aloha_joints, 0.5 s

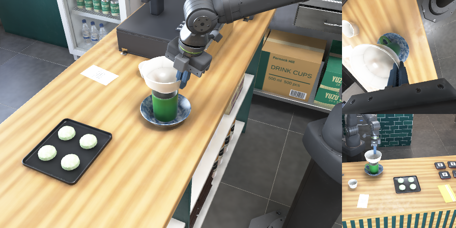R joints 19 20 87 -9 63 -51, 509 -199 162, 12 -18 -98, -56 80 -22, 4. Camera 791 495 729, -25 -69 -67, -94 35 -1
[0.331, 0.345, 1.523, -0.149, 1.099, -0.885, 0.03]

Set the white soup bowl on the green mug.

[0.332, 0.354, 1.538, -0.154, 1.071, -0.880, 0.01]
